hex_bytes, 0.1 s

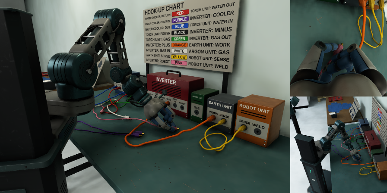R 113 374 771, 67 72 -17, -25 0 -97, 12, tips 0 -17 159, -13 0 130, 0 13 156, 23 0 97. Base. Camera 391, -1 28 96, 100 2 0

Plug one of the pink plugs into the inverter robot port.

800800800800800800E1B800790813800800800800865824800800800800800800
